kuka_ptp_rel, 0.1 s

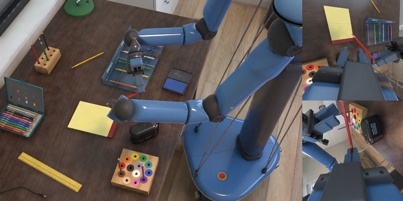R joints -1 6 92 64 -93 12, 478 -9 210, 0 90 -44, -7 -43 -90, 6. L joints -3 21 86 36 -96 -31, 584 61 210, 11 -59 -80, -68 -63 37, 32. Torso joints 739. Base. Camera 564 850 1357, -8 -57 -82, -98 18 -2

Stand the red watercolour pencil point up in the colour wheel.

R: PTP_REL {A1 1.14, A2 -0.31, A3 -0.44, A4 -1.70, A5 -0.22, A6 -8.54}
R: GRIP(0.0)
L: PTP_REL {A1 0.03, A2 1.87, A3 -3.36, A4 1.53, A5 -1.22, A6 4.06}
